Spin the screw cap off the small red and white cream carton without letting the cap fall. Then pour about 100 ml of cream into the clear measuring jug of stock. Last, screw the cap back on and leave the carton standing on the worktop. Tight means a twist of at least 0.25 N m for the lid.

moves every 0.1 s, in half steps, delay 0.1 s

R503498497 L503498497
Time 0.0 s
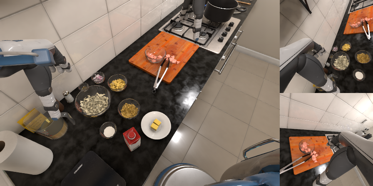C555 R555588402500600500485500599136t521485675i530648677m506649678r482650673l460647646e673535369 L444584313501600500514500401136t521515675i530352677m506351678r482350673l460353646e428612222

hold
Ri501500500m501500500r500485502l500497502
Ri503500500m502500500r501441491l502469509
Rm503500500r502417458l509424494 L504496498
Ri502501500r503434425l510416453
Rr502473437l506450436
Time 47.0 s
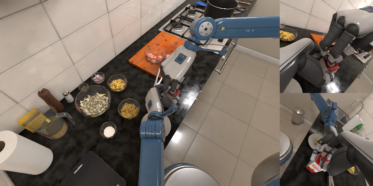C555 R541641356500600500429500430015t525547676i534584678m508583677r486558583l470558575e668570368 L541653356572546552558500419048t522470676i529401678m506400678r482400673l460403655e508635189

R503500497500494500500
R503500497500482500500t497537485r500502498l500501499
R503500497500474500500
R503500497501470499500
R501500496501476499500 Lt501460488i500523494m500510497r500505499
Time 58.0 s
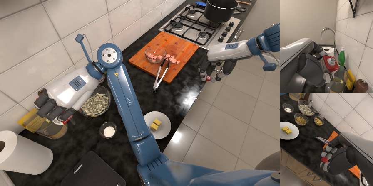C555 R581628361500600500413500549018t521545677i533584678m509585678r485561579l469560572e708520364 L418614318432573493529536589048t521470676i530401678m506400678r483400672l460403655e516643270

L467504471477476484500e508476576
L471506475475478482500e508476570
L477506478472484480500e508476565
L484508482471490478500e502480551
L490508488474494478500
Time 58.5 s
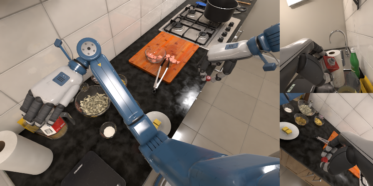C555 R581628361500600500413500549018t521545677i533584678m509585678r485561579l469560572e708520364 L411617311448578465520551584048t522470676i530401678m506400678r483400672l460403655e518638286

L494508492477498481500
L496504493483500486500
L500504494488500489500
L501500496494500495500
hold
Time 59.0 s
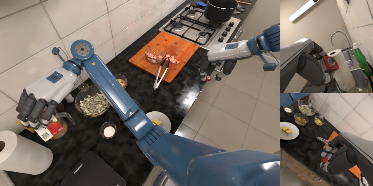C555 R581628361500600500413500549018t521545677i533584678m509585678r485561579l469560572e708520364 L410619308460577451526561575048t522470676i530401678m506400678r483400672l460403655e516637287

hold
hold
L493504502490500490500
L483512503481500482500
L484510502484500485500
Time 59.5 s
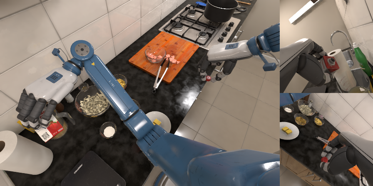C555 R581628361500600500413500549018t521545677i533584678m509585678r485561579l469560572e708520364 L409620308462577448529563572048t522470676i530401678m506400678r483400672l460403655e514636288

L493502499t503457487i499526493m500514497r500504499l501501500
Ll500503500
hold
hold
Lt503456487i499527493l500501500
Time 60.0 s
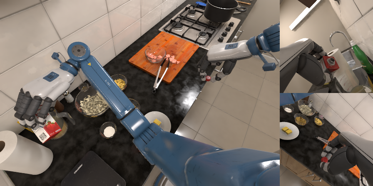C555 R580628361500600500413500549018t521545677i533584678m509585678r485561579l469560572e708520364 L407621308466576444532565569047t522470677i530401678m505401679r483401672l461406655e513636288

hold
hold
Lt503455486i499528492m501515495l500501500
L503494497499500499500
hold
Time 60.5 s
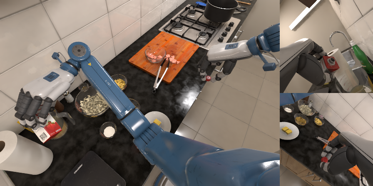C555 R580628361500600500413500549018t521545677i533584678m509585678r485561579l469560572e708520364 L407621308466576444532565569047t523470677i530401679m505401679r483401672l460407655e513636288

hold
L503496500
hold
hold
hold
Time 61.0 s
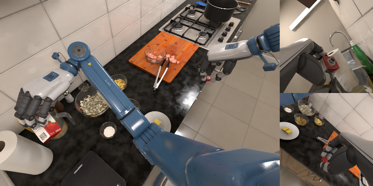C555 R581628361500600500413500549018t521545677i533584678m509585678r485561579l469560572e708520364 L407621309466576444532565569047t523470677i530401679m505401679r483401672l460407655e513636288

hold
hold
hold
hold
L501506499491500492500
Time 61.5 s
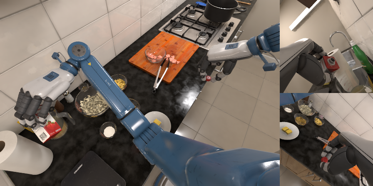C555 R581628361500600500413500549018t521545677i533584678m509585678r485561579l469560572e708520364 L407621309466576444532565569047t523470677i530401679m505401679r483401672l460407655e513636288

L501514499484500485500
L501510499487500488500
hold
Rt500509498m500497499
hold
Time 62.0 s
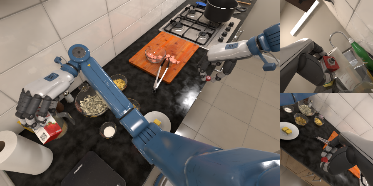C555 R580628361500600500413500549018t521545677i533584678m509586678r485561579l469560572e708520364 L407623308471573438537568563047t523470677i530401679m505401679r483401672l460407655e512636288

hold
hold
L500504500493500490500
L500510500485500484500
L500508500487500488500
